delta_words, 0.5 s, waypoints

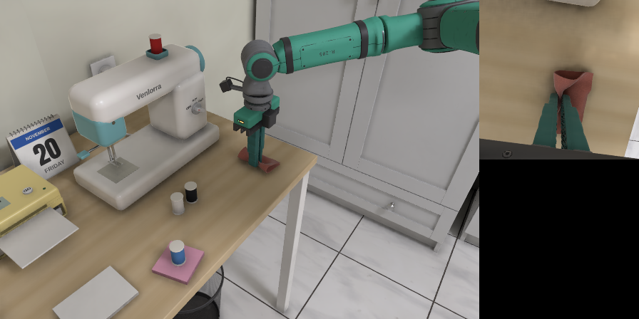R 44 620 781, 0 100 0, 60 0 80, 7. Camera 634, 0 62 78, 100 -1 0

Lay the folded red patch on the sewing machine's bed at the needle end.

R right 2 down 3 away 3 tipaway 0 open 1
